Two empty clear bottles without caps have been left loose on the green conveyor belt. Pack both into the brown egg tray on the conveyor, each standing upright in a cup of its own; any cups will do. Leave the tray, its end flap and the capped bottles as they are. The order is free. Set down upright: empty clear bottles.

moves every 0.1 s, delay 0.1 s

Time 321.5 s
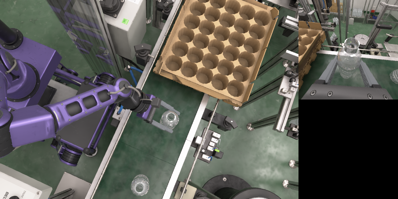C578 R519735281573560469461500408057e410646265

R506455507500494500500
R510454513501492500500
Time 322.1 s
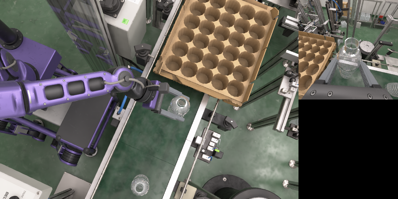C578 R525708290577560481476500403057e401632278

R530489539500489500500
R531496540500489500500
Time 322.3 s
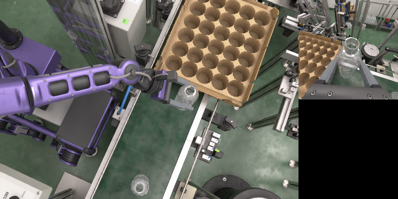C578 R532704299579561487484500401057e405633278

R531499541500489499500
R531500541500491499500
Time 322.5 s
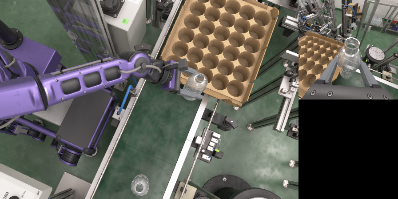C578 R538702307579561494492500400057e411637278

R530501539500493500500
R526509534500495500500
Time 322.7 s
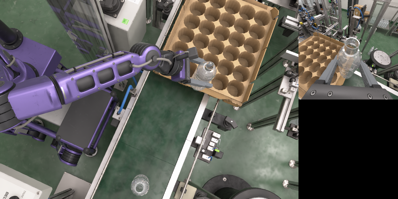C578 R545702316580560500500500400057e419642278

R521517527
R513521517
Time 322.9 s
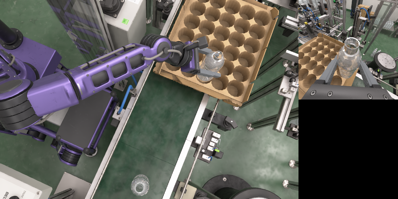C578 R551704324579561503504500400057e426646280

R505520508
R501512502
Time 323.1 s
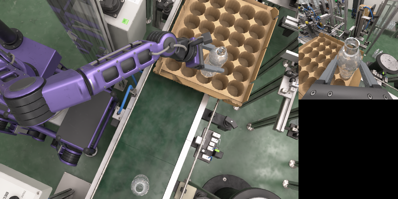C578 R555709328579561503504500400057e431649282

hold
hold
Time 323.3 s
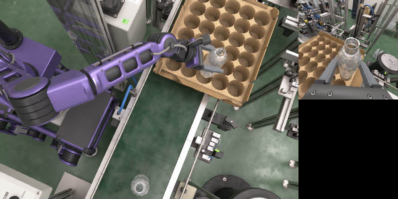C578 R555712329580560503504500400057e432650282

hold
hold
R499510500
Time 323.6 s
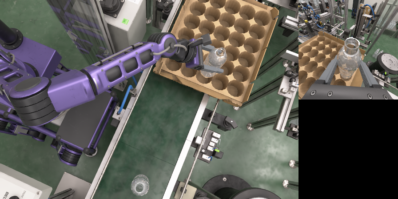C578 R555712329580560503504500400057e432650282

R499522500
R500528500e509515493
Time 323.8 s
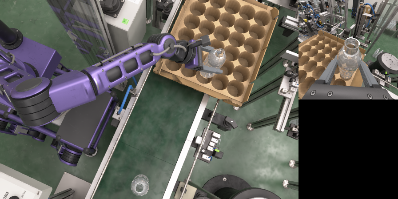C578 R555715329580560503504500400057e433651282

R499530500e510520490
R500530499e510520491
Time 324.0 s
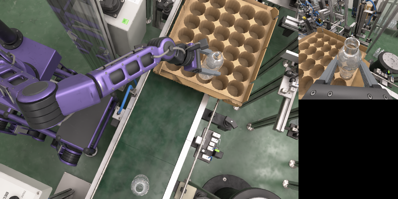C578 R555721329580560503504500400057e435654281

R500527500e509519492
R499523501e507516494
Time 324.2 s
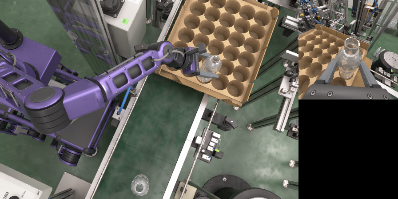C578 R555728329580560503504500400057e437658279

R499519500e506514495
R500514500e505511496
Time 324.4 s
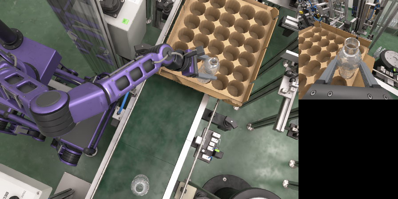C578 R555733329580560503504500400057e438662277

R500510500e503508497
R500505500
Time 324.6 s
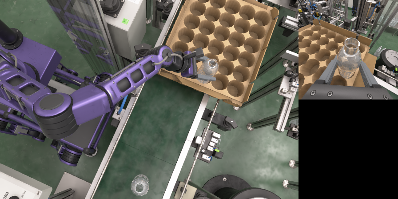C578 R555736329580560503504500400057e440665276

hold
hold
R500502500500500501523
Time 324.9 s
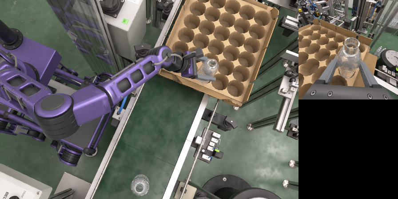C578 R555736329580560503504500400057e440666276

hold
R500501500500500500500
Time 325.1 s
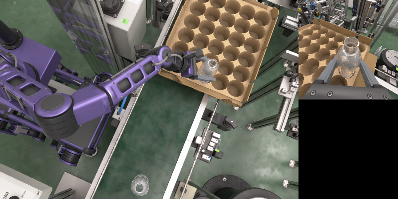C578 R555736329579561503504500400068e440666276

hold
R494496499
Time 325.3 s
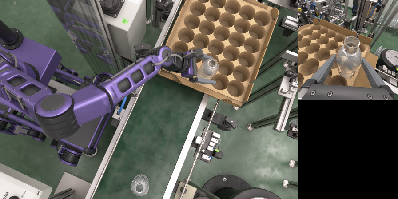C578 R555736329580560503504500400080e440666276

R484488499
R474479499
